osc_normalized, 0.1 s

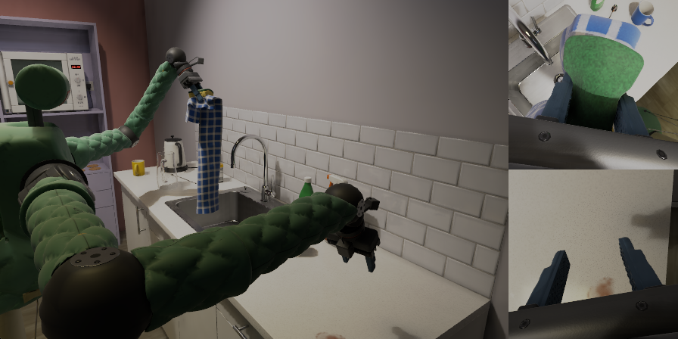R 678 -658 1097, 48 13 -87, 26 -97 0, 55. L 692 249 1452, 36 -47 -81, -79 -61 1, 38. Camera 49 -1160 1533, 52 81 -26, 84 -54 0

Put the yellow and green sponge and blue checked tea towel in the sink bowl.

[0.000, 0.000, 0.000, 0.000, 0.000, 0.000, -0.01, 0.019, 0.063, 0.003, -0.004, 0.004, 0.015, 0.39]
